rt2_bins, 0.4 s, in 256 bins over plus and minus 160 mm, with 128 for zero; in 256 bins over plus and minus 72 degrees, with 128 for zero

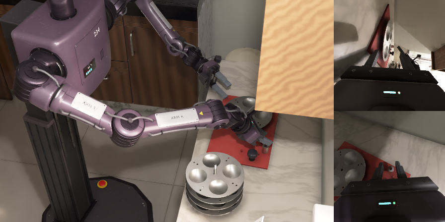R 681 161 76, 53 45 -72, 65 -76 0, 34. L 462 369 54, 87 -45 -21, 19 -10 98, 61. Base. Camera 931 -1078 1387, -33 65 -69, 91 41 -4

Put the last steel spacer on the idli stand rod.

0 129 126 128 128 128 128 175 127 126 128 128 128 128 113 128 128 128
